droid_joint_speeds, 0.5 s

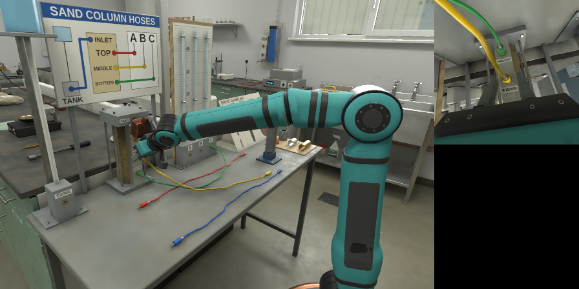R joints -19 1 106 -33 28 42, 799 190 967, 77 -1 -64, 1 100 0, 40. Base. Camera 26 725 1371, 57 -74 -36, -78 -62 4

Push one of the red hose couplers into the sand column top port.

[-0.03, -0.11, 0.03, 0.04, 0.09, -0.04, 0.63, 0.000, 0.000, 0.000]
